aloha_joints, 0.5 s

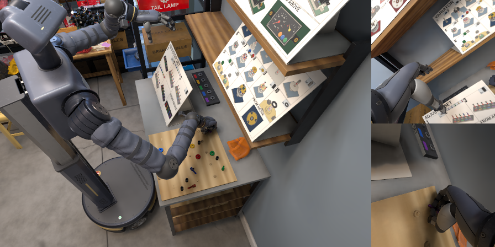R joints 33 38 -55 85 17 -53 31, 586 -251 7, 6 -25 -97, 97 26 0, 0, tips 17 35 107, 19 55 108, 7 43 74, -10 40 66, -22 39 60. L joints 73 25 -41 125 42 -100 47, 511 45 491, 38 -15 -91, -85 34 -41, 96, tips 15 12 123, 21 -106 124, 4 -106 125, -13 -107 122, -28 -104 102. Torso joints 789. Base. Camera 74 -769 1082, 33 48 -81, 82 -57 -1
[1.270, 0.429, -0.716, 2.183, 0.733, -1.745, 0.814, 1.00, 0.015, 0.012, 0.123, 0.021, -0.106, 0.124, 0.004, -0.106, 0.125, -0.013, -0.107, 0.122, -0.028, -0.104, 0.102, 0.568, 0.658, -0.964, 1.480, 0.292, -0.917, 0.534, 0.00, 0.017, 0.035, 0.107, 0.019, 0.055, 0.108, 0.007, 0.043, 0.074, -0.010, 0.040, 0.066, -0.022, 0.039, 0.060, 0.789, 0.000, 0.000, 0.000]

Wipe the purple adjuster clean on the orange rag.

[1.270, 0.429, -0.716, 2.183, 0.733, -1.745, 0.813, 1.00, 0.015, 0.012, 0.123, 0.021, -0.106, 0.124, 0.004, -0.106, 0.125, -0.013, -0.107, 0.122, -0.028, -0.104, 0.102, 0.568, 0.658, -0.964, 1.479, 0.291, -0.916, 0.534, 0.00, 0.018, 0.039, 0.104, 0.020, 0.051, 0.106, 0.007, 0.043, 0.069, -0.010, 0.040, 0.061, -0.021, 0.040, 0.055, 0.789, 0.000, 0.000, 0.000]
